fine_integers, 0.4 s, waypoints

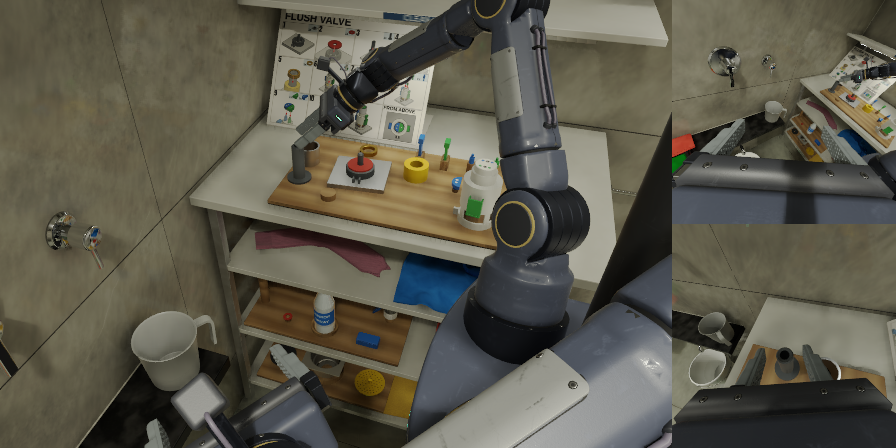R 562 -431 123, 70 28 -66, 37 -93 -1, 52. L 310 285 294, 68 -59 -44, -59 -79 17, 110. Base. Camera 116 498 707, 29 -72 -63, -93 -36 -1
56203,-43102,12263,-26752,-5128,-12096,5217,30999,28460,29439,22497,-6131,13099,11000,0,0,0

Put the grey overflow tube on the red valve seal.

57091,-42671,7631,-26705,-5158,-12240,5217,30976,28456,29440,22488,-6131,13110,11000,3,2,7
